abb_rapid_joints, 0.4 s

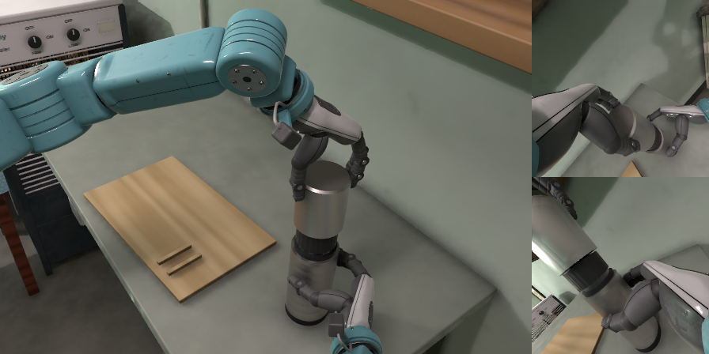R joints 44 9 -35 73 80 -28 31, 622 47 105, 1 98 -17, 100 -1 1, 64, tips 15 9 124, 21 88 126, 4 88 126. L joints 102 16 -70 74 63 -84 40, 622 48 270, 0 0 -100, -97 26 0, 63, tips 16 -7 124, 21 -85 125, 4 -86 125. Torso joints 292. Camera 217 -274 673, 54 58 -61, 75 -65 4
T_ROB_R: MoveAbsJ [44.3,9.4,-34.8,73.1,79.6,-27.8,31.4], vmax, fine, tool0;
T_ROB_R: g_MoveTo 64.4;
T_ROB_R: Set_thumb [14.9,8.7,124.4];
T_ROB_R: Set_index [21.2,88.0,125.6];
T_ROB_R: Set_middle [3.7,88.2,125.6];
T_ROB_L: MoveAbsJ [102.5,15.7,-70.1,74.1,63.4,-83.6,40.4], vmax, fine, tool0;
T_ROB_L: g_MoveTo 63.5;
T_ROB_L: Set_thumb [15.9,-7.1,124.4];
T_ROB_L: Set_index [21.0,-84.9,125.3];
T_ROB_L: Set_middle [3.9,-86.2,125.1];
Set_torso [292.0];

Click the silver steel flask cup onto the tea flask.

T_ROB_R: MoveAbsJ [44.4,9.4,-34.8,73.1,79.7,-27.9,31.3], vmax, fine, tool0;
T_ROB_R: g_MoveTo 49.8;
T_ROB_R: Set_thumb [16.2,45.6,116.4];
T_ROB_R: Set_index [20.1,63.9,122.8];
T_ROB_R: Set_middle [4.1,74.0,123.5];
T_ROB_L: MoveAbsJ [101.6,16.4,-71.0,75.4,63.0,-82.7,41.4], vmax, fine, tool0;
T_ROB_L: g_MoveTo 48.8;
T_ROB_L: Set_thumb [16.9,-41.1,118.4];
T_ROB_L: Set_index [20.1,-61.2,122.2];
T_ROB_L: Set_middle [4.0,-73.7,123.2];
